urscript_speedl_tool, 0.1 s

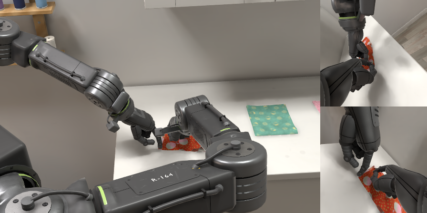R 15 748 852, -1 100 0, -20 -1 98, 0, tips 27 66 79, 24 93 102, 5 34 54, -8 32 49, -18 32 45. L -83 732 841, -16 99 4, -95 -14 -28, 0, tips 28 -66 79, 24 -90 103, 5 -34 53, -9 -32 50, -18 -31 46. Camera 1606, -3 59 81, 100 4 0

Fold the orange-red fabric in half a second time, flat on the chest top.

speedl(in_tool([0.000, 0.000, 0.000, 0.00, 0.00, 0.00]), a=5) # right
rq_move(255) # right
set_thumb([0.000, 0.000, 0.000]) # right
set_index([0.000, 0.000, 0.000]) # right
set_middle([0.000, 0.000, 0.000]) # right
set_ring([0.000, 0.000, 0.000]) # right
set_little([0.000, 0.000, 0.000]) # right
speedl(in_tool([0.002, -0.027, 0.019, 0.00, 0.00, 0.00]), a=5) # left
rq_move(255) # left
set_thumb([0.000, 0.000, 0.000]) # left
set_index([0.000, 0.000, 0.000]) # left
set_middle([0.000, 0.000, 0.000]) # left
set_ring([0.000, 0.000, 0.000]) # left
set_little([0.000, 0.000, 0.000]) # left
